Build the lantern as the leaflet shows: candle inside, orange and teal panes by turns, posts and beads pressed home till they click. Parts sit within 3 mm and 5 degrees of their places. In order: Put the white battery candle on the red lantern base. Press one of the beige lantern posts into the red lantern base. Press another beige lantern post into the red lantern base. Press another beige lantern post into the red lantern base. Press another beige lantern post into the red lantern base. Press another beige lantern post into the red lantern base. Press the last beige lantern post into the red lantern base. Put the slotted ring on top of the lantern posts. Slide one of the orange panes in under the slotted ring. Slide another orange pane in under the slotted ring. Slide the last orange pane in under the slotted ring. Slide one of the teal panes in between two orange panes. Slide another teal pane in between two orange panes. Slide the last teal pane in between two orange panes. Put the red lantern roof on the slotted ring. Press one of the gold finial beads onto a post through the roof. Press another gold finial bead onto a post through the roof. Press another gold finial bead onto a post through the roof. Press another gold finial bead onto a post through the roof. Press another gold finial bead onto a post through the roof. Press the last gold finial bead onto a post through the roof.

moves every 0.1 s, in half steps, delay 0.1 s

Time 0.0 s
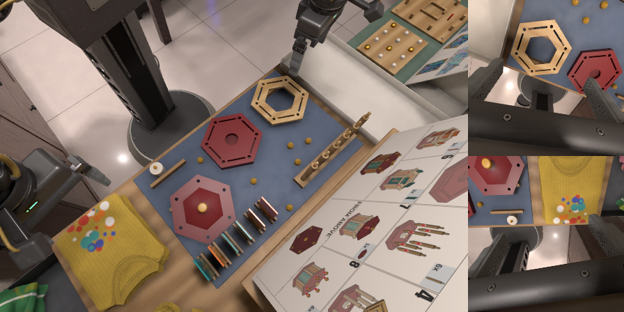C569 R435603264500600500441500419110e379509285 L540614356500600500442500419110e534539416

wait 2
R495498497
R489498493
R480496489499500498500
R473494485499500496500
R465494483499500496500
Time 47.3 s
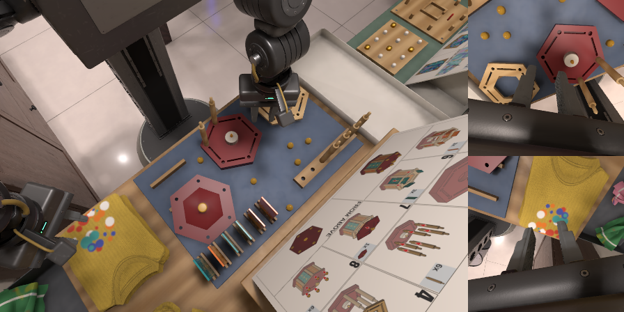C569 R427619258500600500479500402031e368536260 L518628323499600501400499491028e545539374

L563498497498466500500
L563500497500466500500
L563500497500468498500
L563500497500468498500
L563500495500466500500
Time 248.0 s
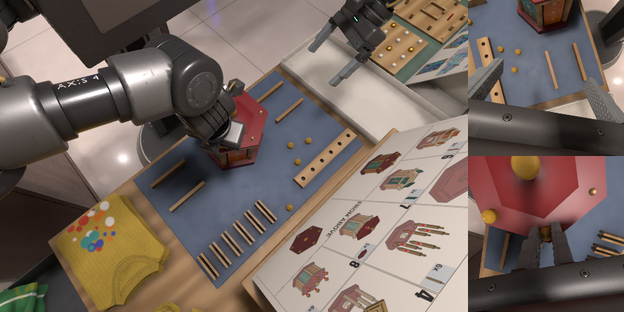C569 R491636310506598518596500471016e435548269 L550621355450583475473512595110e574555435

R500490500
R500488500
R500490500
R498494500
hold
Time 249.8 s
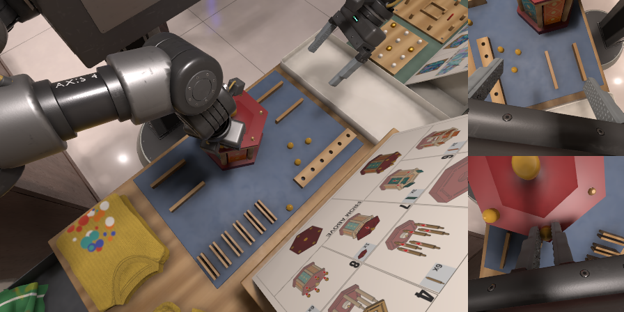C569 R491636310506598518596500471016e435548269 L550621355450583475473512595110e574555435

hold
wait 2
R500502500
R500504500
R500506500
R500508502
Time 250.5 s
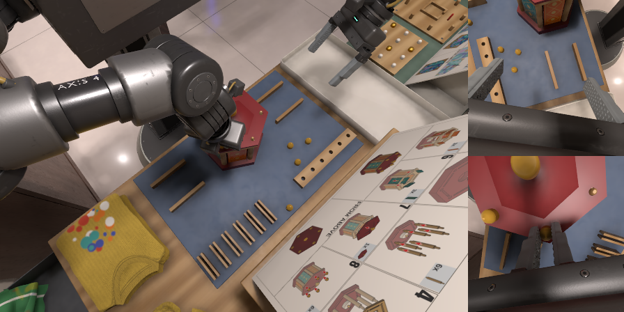C569 R491636310506598518596500471016e435549269 L550621355450583475473512595110e574555435

R500510502
R501512502
R501516502
hold
R500518502
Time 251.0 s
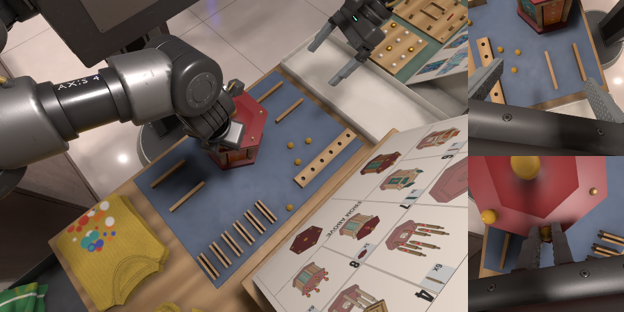C569 R491636310506598518596499470016e436549269 L550621355450583475473512595110e574555435

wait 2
R500514500
R500510500
R500504500
R500500500
R500496500
R500494500
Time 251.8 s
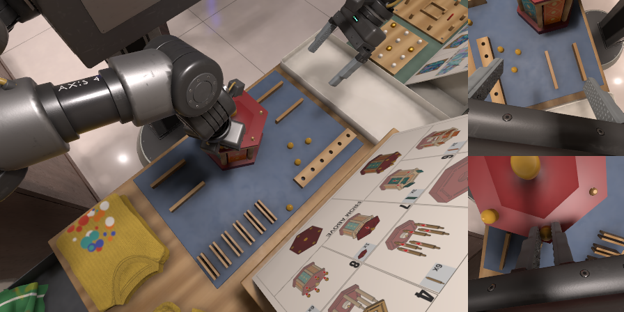C569 R491636310506598518596500471016e435549269 L550621355450583475473512595110e574555435

hold
R498492500
hold
hold
hold
hold
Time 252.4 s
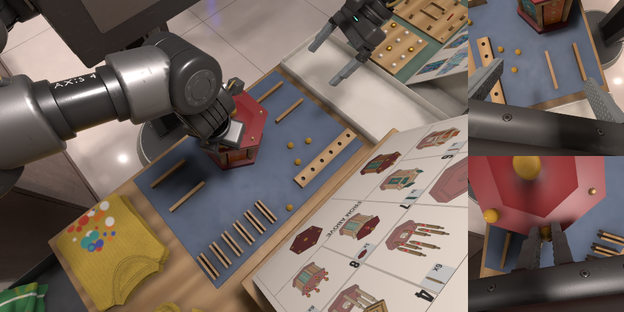C569 R491635310506598518596500471016e435548269 L550621355450583475473512595110e574555435

R500498500
R500496500
R500494500502500500500
R500494500502500499500
R500496500502500499500
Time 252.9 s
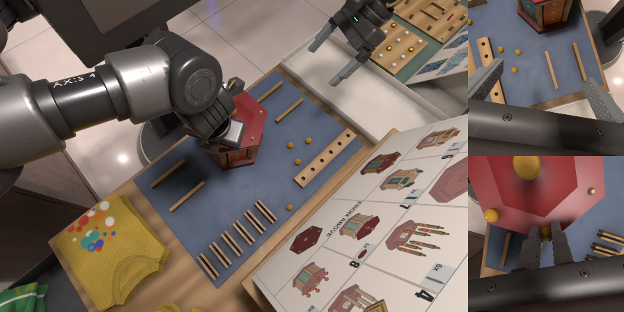C569 R491635310506598519596500471016e435548269 L550621355450583475473512595110e574555435

hold
hold
hold
R500502502
hold
hold
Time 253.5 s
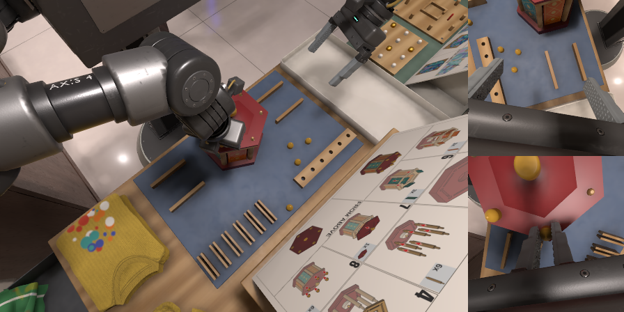C569 R491634310506598520596500471016e434548268 L550621355450583475473512595110e574555435

hold
R498504500
R498506500
R500506500
hold
hold
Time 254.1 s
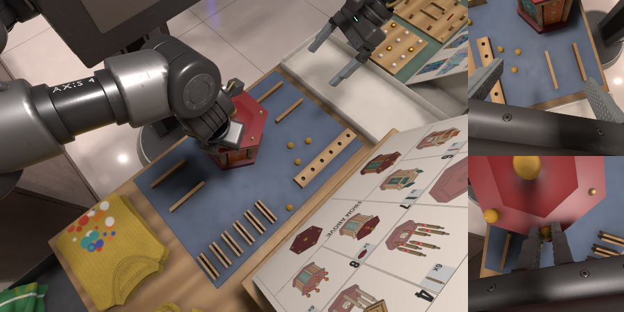C569 R491635310506598520596500471016e434549268 L550621355450583475473512595110e574555435

hold
R500502500
R500504500
R500506500
R500506502
R500510502
R501514502
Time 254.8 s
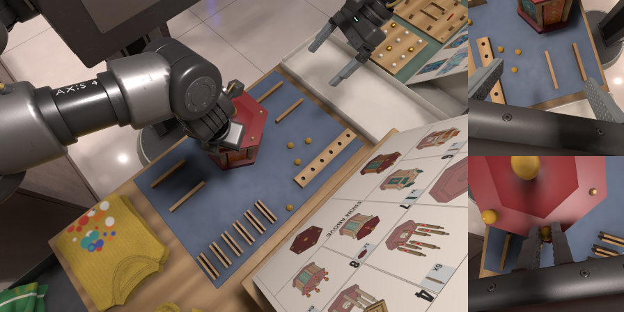C569 R491636310506598519596500471016e435549268 L550621355450583475473512595110e574555435

R501516502
R501520502
R501524504
hold
hold
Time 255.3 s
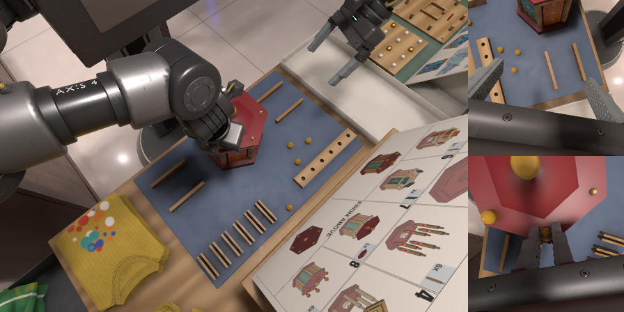C569 R491637310507598519595499470016e435550268 L550621355450583475473512595110e574555435

hold
R500514502
R500508502
R500504502
R500498502
R500494502
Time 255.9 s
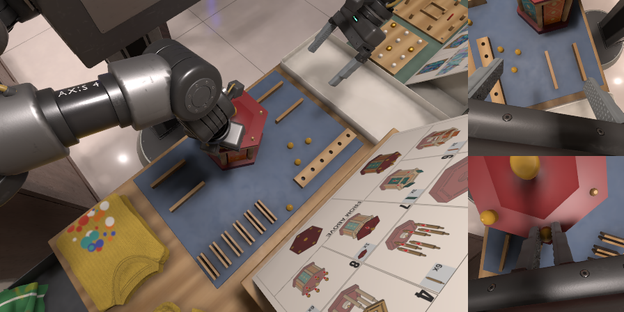C569 R491637310506598520596500471016e435550268 L550621355450583475473512595110e574555435

R500492502
hold
R500492500e499488504
hold
R500494500
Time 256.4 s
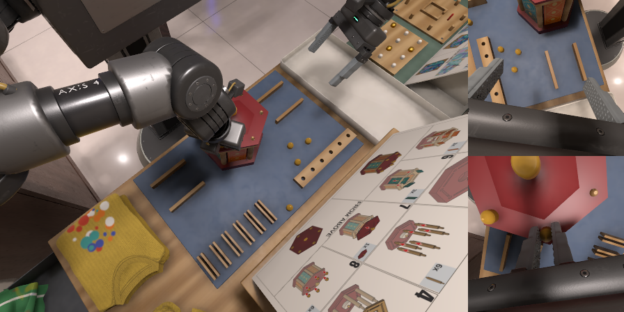C569 R491636310506598520596500471016e435548269 L550621355450583475473512595110e574555435

hold
hold
R498494500
R498484500
R500478500
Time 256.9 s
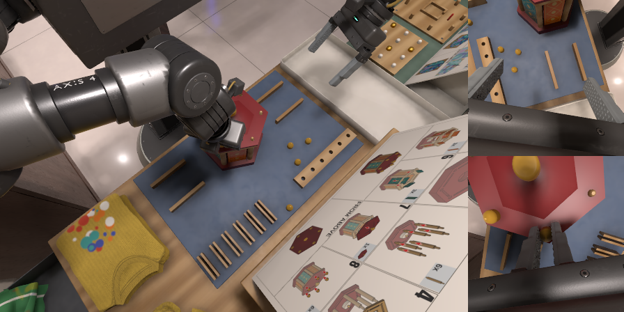C569 R491635310506598520596500471016e434548269 L550621355450583475473512595110e574555435

R500476500
R500480500
R500484500
hold
hold
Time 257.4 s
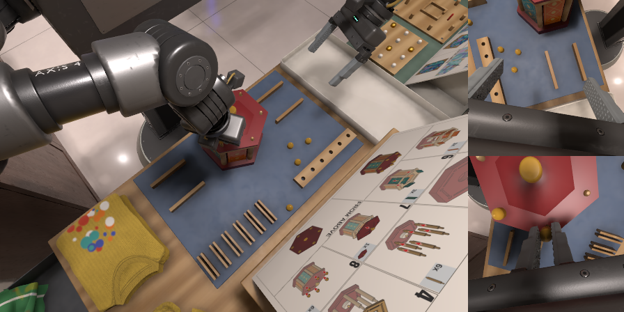C569 R491629310506598520596500471016e433544269 L550621355450583475473512595110e574555435

hold
R500506500
R500512500
R500514500502500499500
R500514500
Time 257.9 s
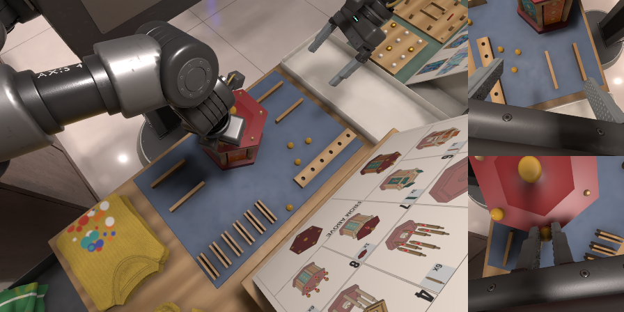C569 R491631310506598520596500471016e434545269 L550621355450583475473512595110e574555435

R498514500
R498512500500500498500
R500506500
hold
hold
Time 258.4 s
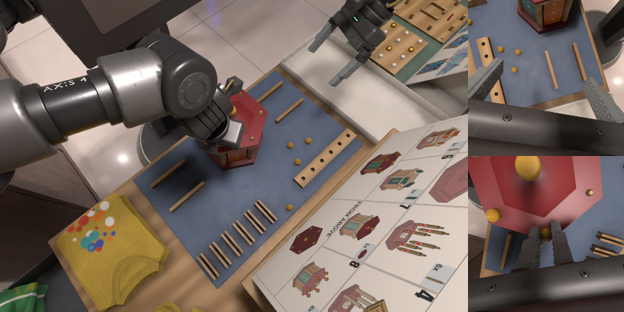C569 R491634310508597521596499471016e433548268 L550621355450583475473512595110e574555435

R500502502
hold
R498506501
R498508500
R498508500
R500508500
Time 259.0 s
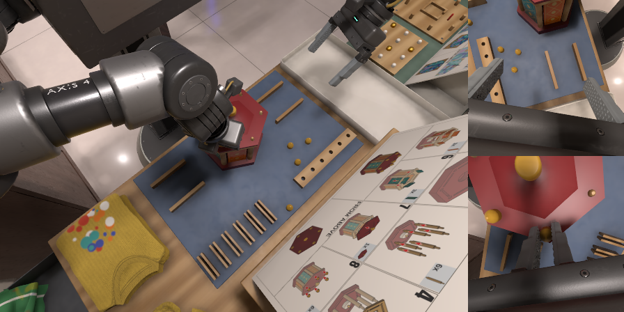C569 R491635310507597521596499471016e433549268 L550621355450583475473512595110e574555435

R500508500
R500506500
R500504500
hold
hold
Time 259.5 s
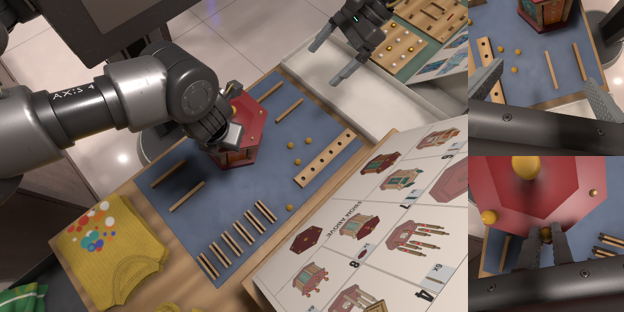C569 R491637310508597521596499471016e434550268 L550621355450583475473512595110e574555435

hold
R500502500
R500504500
R500506500
R500510500
R500510500
R500512500
R500514500
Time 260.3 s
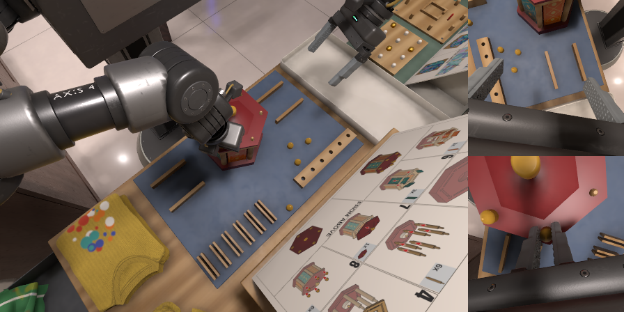C569 R491637310508598521596499471016e434550267 L550621355450583475473512595110e574555435

R500518500
R500518502
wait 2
R500516502
R500512502
R500508500
R500506500
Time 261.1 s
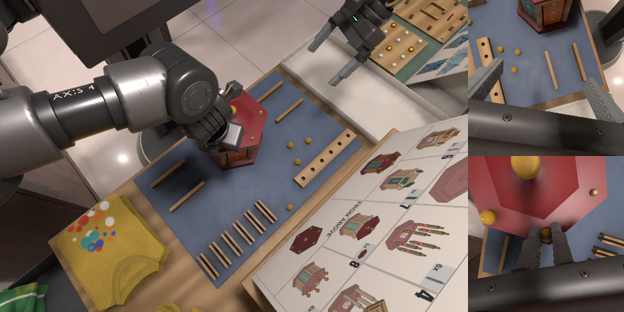C569 R491637310508598521596499471016e434551267 L550621355450583475473512595110e574555435

R500504500
R500502500
hold
hold
R500500500
hold
R500498500
hold
hold
R500498500500500500509
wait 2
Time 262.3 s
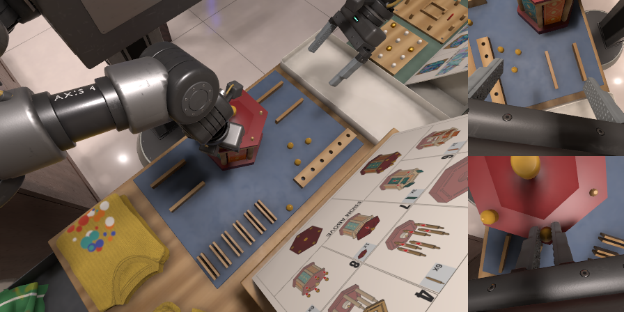C569 R491637310507597521596499471016e434550267 L550621355450583475473512595110e574555435

R500498500500500500509
R500496500
hold
R500494500
R498492501
R498492501
R500494500500500500509
hold
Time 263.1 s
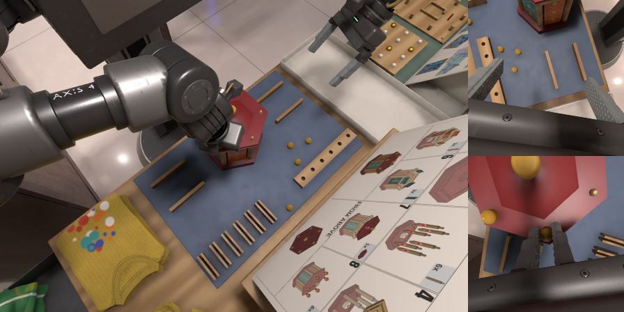C569 R491636311507597521596499471017e434550268 L550621355450583475473512595110e574555435

hold
hold
hold
R498500501
R498502501500500500516
R498502501
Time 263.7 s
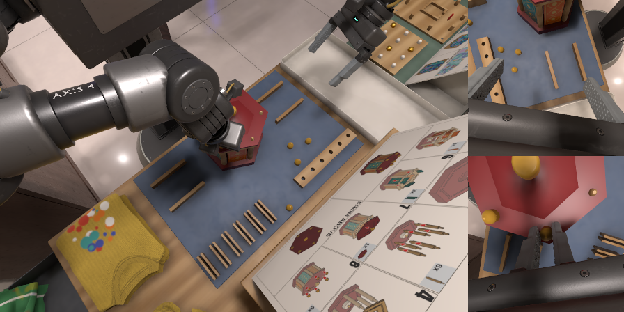C569 R491636310507598521596499471024e434550268 L550621355450583475473512595110e574555435

hold
hold
hold
hold
R500492500
R500482500
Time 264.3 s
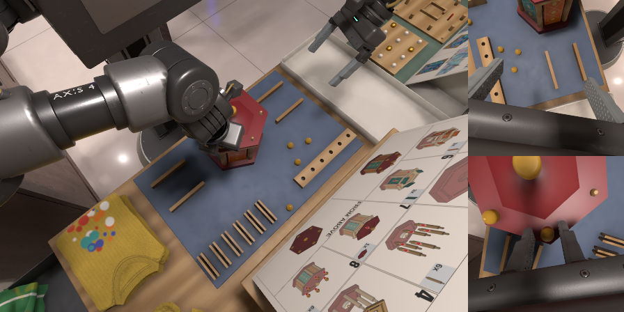C569 R491636311507598521596499471033e434550268 L550621355450583475473512595110e574555435

R500468500e493472504
R500460498500502500500
R503458495500508500500
R509464490502518499504
R514476483502526499500
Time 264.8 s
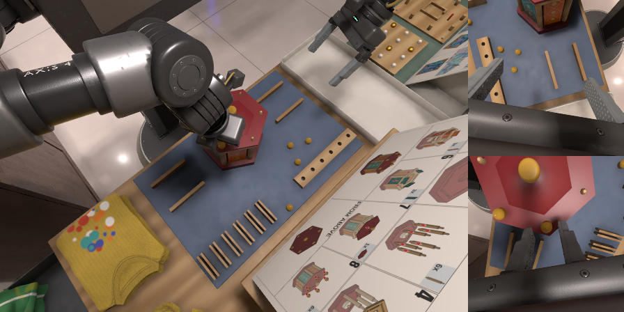C569 R492626309509597521593499464033e431544268 L550621355450583475473512595110e574555435

R516486477502532500500
R518490478502536500500
R518492478502536499500
R518494478500536498500
R518494478500536498500
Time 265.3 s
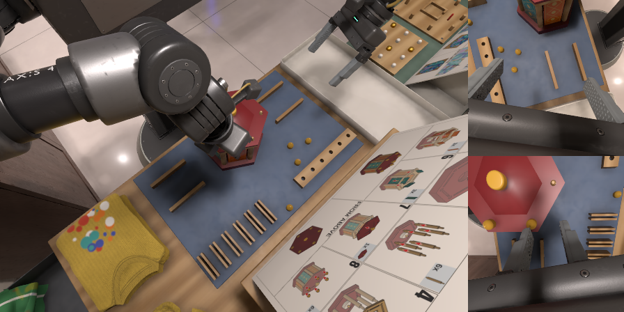C569 R496624304515597519579500439037e429544267 L550621355450583475473512595110e574555435

R518492478502536499500
R518492478502536499505e494498499
R516492475502536499500
R518492478502534499500
R520494478500534498500
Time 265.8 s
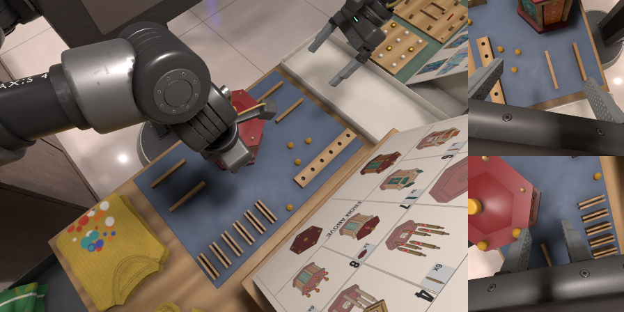C569 R501622297523596514552500415042e428545266 L550621355450583475473512595110e574555435

R522498478500536498500
R526500479501536496500
R529502482501536496500
R529504482499536496503
R529504482499534496500
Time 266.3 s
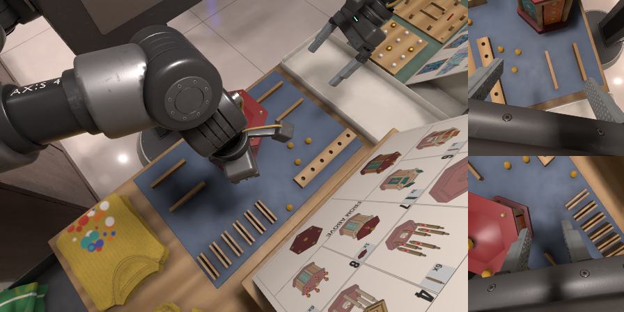C569 R508622292528596507524500403042e430546267 L550621355450583475473512595110e574555435

R529502480501536496500e518500511
R527502482501536496500
R527502482499534496495
R527504480499534496500
R529508480499536496500
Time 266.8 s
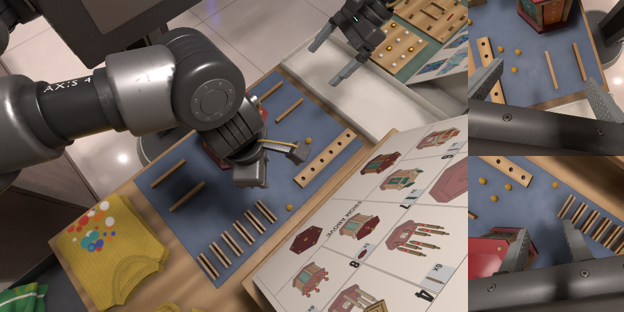C569 R516623286533594496488500401042e436548270 L550621355450583475473512595110e574555435

R527514482500534498500
R526528488500524498500
R525542490499512498500
R524556493
R522564493
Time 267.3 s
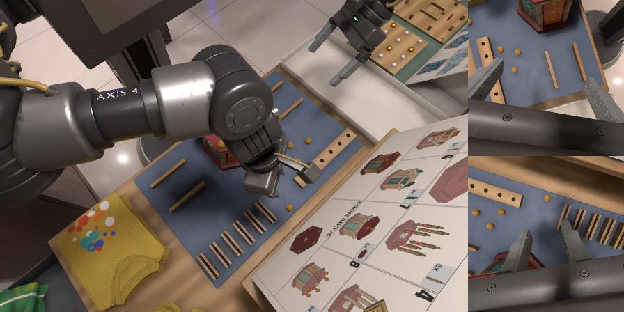C569 R523632283533594490470500405040e443555273 L550621355450583475473512595110e574555435

R522568493e522540510
R525566492
R525564492
R524566493
R523568491
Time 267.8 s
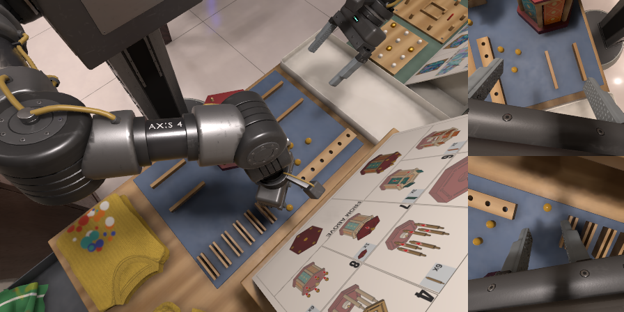C569 R530650281533594490470500404040e450567276 L550621355450583475473512595110e574555435

R521566491
R518552494
R513538497
R509530498
R509528498
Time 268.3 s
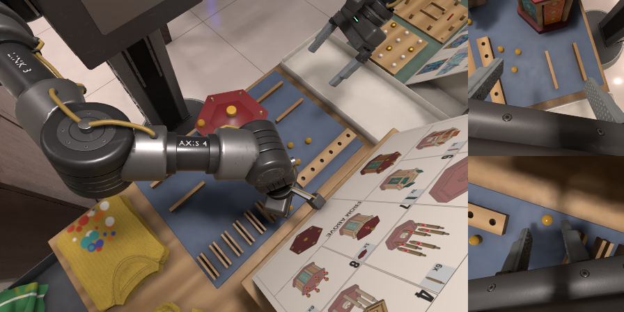C569 R534663279533594490470500404040e454576280 L550621355450583475473512595110e574555435

R509526498e511512513
R507522498
R505520497
R504518499
R507514498
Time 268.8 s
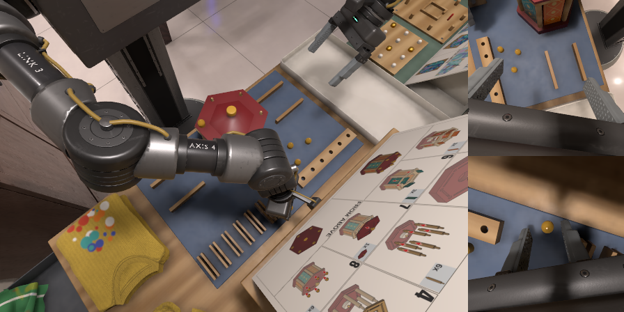C569 R536669279533594490471500404040e456581283 L550621355450583475473512595110e574555435

R504514499
R504512499
R502510499
R502508499
hold
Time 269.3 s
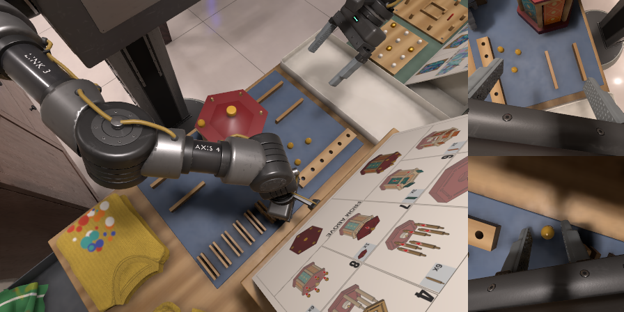C569 R537673278533594490471500404040e457583285 L550621355450583475473512595110e574555435

R500502500
hold
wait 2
R500500500500500500460
hold
hold
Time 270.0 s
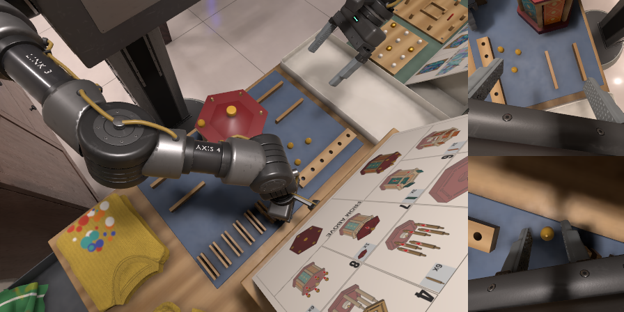C569 R537673278533594490471500404036e458584285 L550621355450583475473512595110e574555435

hold
hold
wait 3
R496492501
R494484501
R491472502
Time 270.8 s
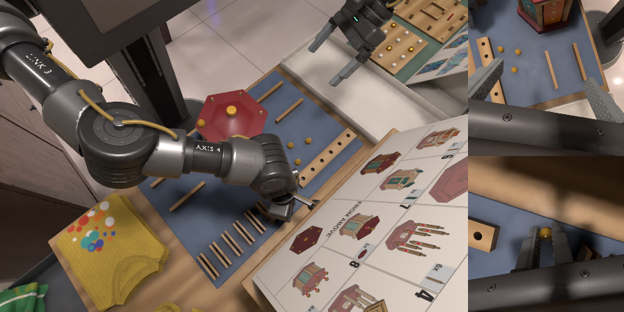C569 R537672278533594490470500404017e457582284 L550621355450583475473512595110e574555435

R488460505
R482448506
R480438506
R476434507e478448478 Le500500502
R474432506
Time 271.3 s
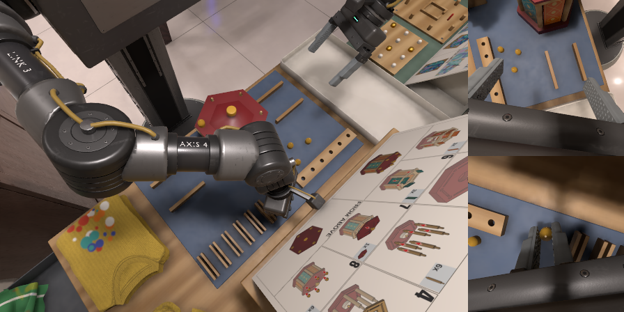C569 R533659280533594490470500404017e452572278 L550621355450583475473512595110e574555435

R473430508
R475430510
R475432510
R477432509
R478434507e481450493
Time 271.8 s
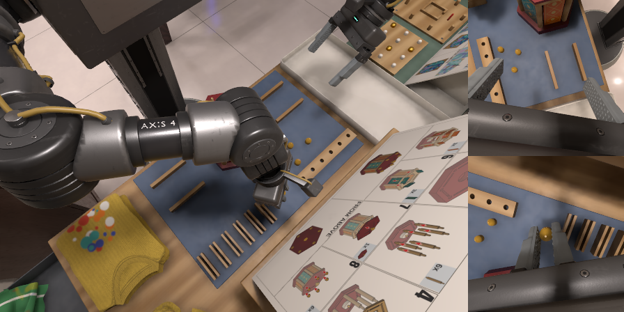C569 R526641282533594490470500404017e445560273 L550621355450583475473512595110e574555435

R477434509
R476440515
R476452523
R477468538
R477484554502498500500
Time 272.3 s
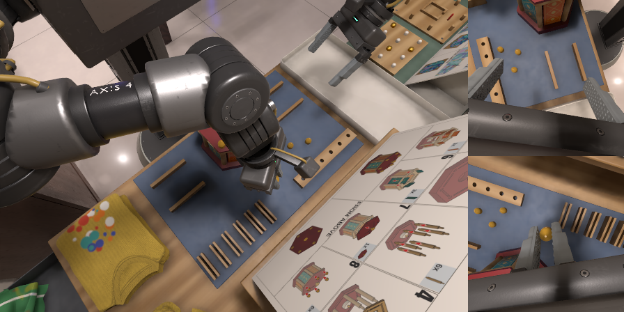C569 R520625286533594490470500404017e441550272 L550621355450583475473512595110e574555435

R477492562
R479496563500496500500e507486512
R481500561
R482502557
R482502551e513484515
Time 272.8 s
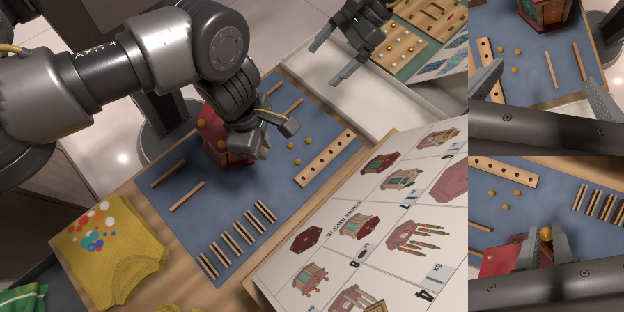C569 R514624303534594491473500404017e443547275 L550621355450583475473512595110e574555435

R483506545500498500500e510474519
R485510536
R490516526
R494520515502498500500
R496524509
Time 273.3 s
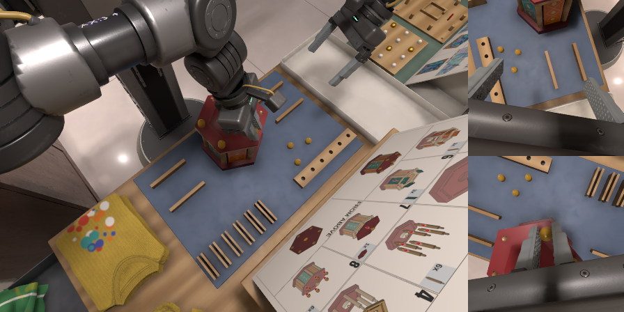C569 R510626312534594491473500404017e445545278 L550621355450583475473512595110e574555435

R497524503
R498522501
R500518502
R500516500
R500512500
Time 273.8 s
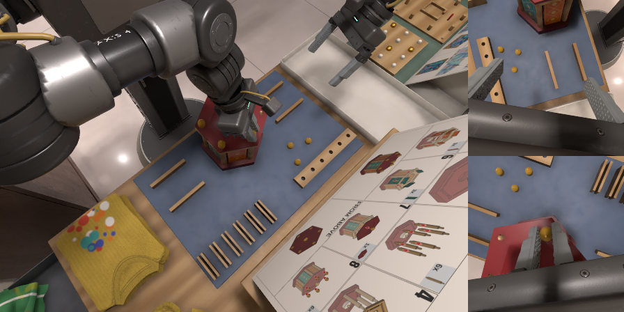C569 R510632313534594492474501403017e447550277 L550621355450583475473512595110e574555435

R500506500
R500502500
hold
hold
R502500500
R502502499
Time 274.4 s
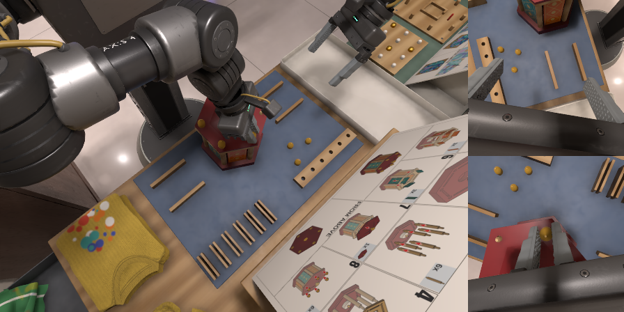C569 R510634313534594492474501403017e447550277 L550621355450583475473512595110e574555435

R500506500
R498506501
R498506501
R500506500
R500508500
